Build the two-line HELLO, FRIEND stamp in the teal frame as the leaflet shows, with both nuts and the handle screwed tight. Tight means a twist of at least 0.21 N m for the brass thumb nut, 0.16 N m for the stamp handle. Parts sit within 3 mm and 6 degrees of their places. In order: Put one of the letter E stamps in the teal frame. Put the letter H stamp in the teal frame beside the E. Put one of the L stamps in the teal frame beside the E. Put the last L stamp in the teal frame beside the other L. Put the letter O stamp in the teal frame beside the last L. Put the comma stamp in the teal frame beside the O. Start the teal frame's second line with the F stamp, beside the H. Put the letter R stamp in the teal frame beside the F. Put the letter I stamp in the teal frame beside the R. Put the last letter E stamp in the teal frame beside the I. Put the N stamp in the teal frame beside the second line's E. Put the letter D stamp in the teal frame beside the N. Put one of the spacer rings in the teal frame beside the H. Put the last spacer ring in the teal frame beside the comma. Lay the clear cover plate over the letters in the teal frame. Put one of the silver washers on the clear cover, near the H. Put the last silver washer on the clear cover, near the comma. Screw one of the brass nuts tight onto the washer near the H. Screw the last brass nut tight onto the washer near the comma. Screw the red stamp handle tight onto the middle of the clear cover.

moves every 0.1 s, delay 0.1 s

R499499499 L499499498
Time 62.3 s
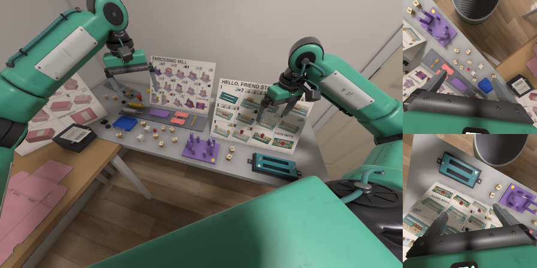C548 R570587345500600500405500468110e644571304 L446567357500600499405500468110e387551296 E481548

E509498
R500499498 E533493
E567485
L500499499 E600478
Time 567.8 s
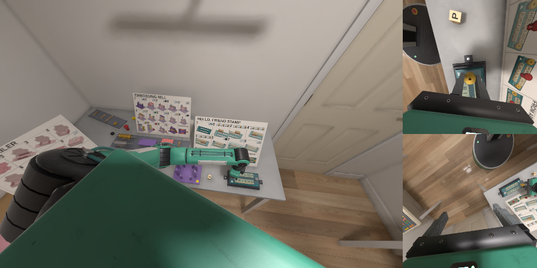C552 R634586256500600499413500549110e653569173 L548694323500600500538500593025e455636324 E529552

L500501499500484500500
L500501499500487500500
L499501499500490500500
hold
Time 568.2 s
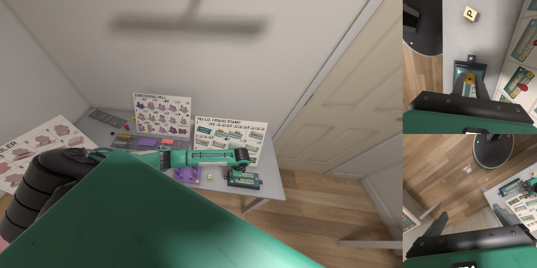C552 R634586256500600499413500549110e653569174 L548694323499600500517500598025e455638320 E529552

hold
L499501500500500500500
hold
hold
hold
L499500500
L498500500
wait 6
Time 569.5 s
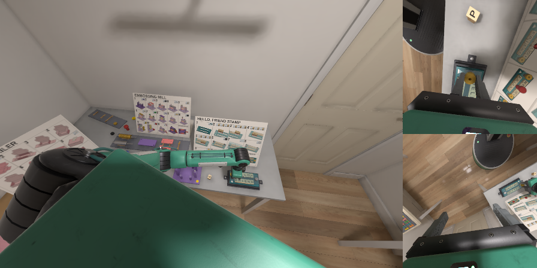C552 R634586256500600499413500549110e652569174 L548694323499600500514500599025e455639320 E529552

L498501499500496500500
L498501499500492500500e501501499
L498501499500487500500
L499500499500484500500
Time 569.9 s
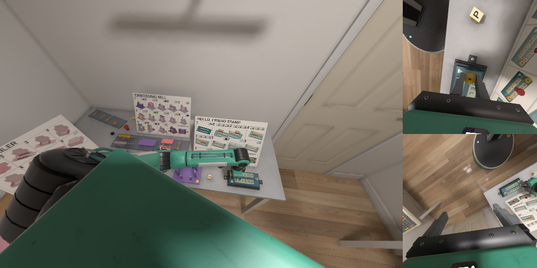C552 R634586256500600499413500549110e652569174 L548693323500600500507500600025e455639319 E529552

L499500499500482500500
L499500499500482500500
L499500499500482500500
L499501499500482500500
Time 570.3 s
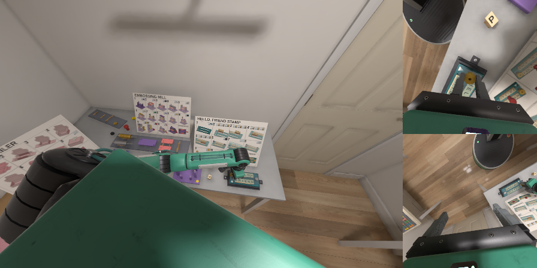C552 R634586256500600499413500549110e652569174 L548693322499600500481500598025e455641316 E529552

L499501499500482500500
L499501499500481500500
L499501499500481500500
L500501500500482500500
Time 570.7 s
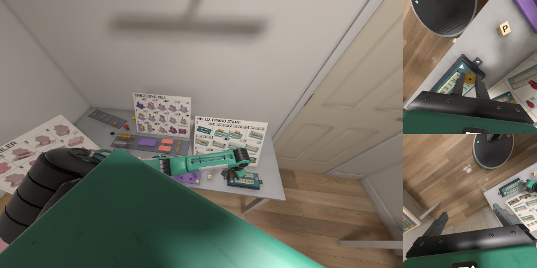C552 R634586256500600499413500549110e653569174 L548693322499600500455500590025e455644312 E529552

L500501500500482500500
L499501500500482500500
L499501500501482500500
L500500500500481500500
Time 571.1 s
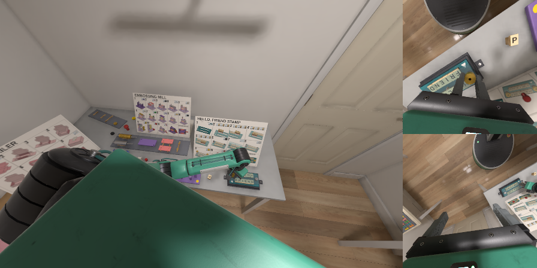C552 R634586256500600499413500549110e653569174 L548693323499600500434500575025e456646307 E529552

L500500500500481500500
L499500499500482500500
L499500499501482500500
L499499499500482499500
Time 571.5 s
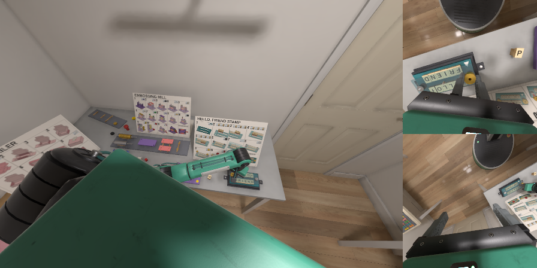C552 R634586256500600499413500549110e652569174 L548694323499600500416499555025e458648302 E529552

L499500499500482499500
L499500499500482500500
L500500499500482500500
L500500500500482500500e505502492
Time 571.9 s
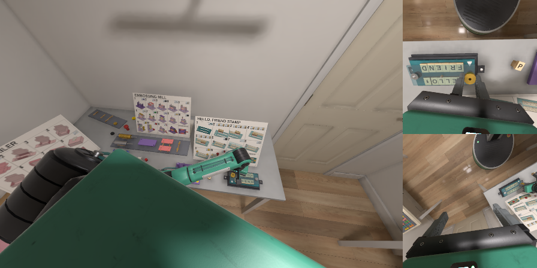C552 R634586256500600499413500549110e653569174 L548694323499600500405500530025e459650297 E529552

L499499499500482500500
L499500499500482500500
L499499499500482500500
L499498499500482500500
